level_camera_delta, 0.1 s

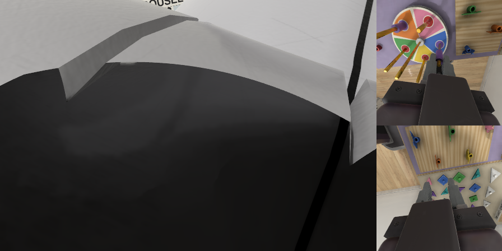R 283 498 292, 0 100 0, -32 0 95, 38. L 117 543 216, 0 100 0, 100 0 -2, 16. Base. Camera 1469, 0 86 52, 100 0 0

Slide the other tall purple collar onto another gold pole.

R500500500 L500507500500500500484 B500500500
